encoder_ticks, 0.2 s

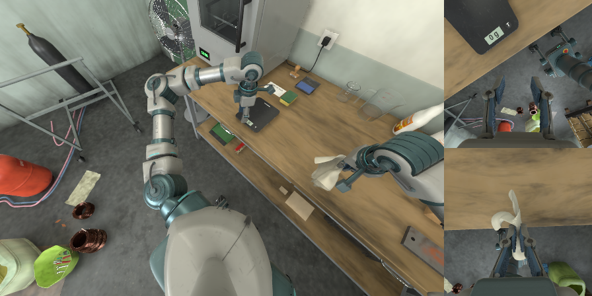R joints 116 39 -80 111 -86 101 -103, 480 -143 1128, 34 -3 -94, -9 -100 0, 5. L joints 114 53 -87 104 -74 105 14, 463 260 1081, 0 0 -100, -65 -76 0, 48. Torso joints 306. Base. Camera 86 46 1589, 34 30 -89, 66 -75 0
3363,2494,1138,3309,1069,3199,874,5,3343,2646,1063,3234,1210,3245,2207,48,306,0,0,2048

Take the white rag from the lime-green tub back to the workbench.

3365,2489,1138,3311,1070,3202,880,0,3343,2653,1065,3240,1210,3244,2206,48,306,37,-11,1991
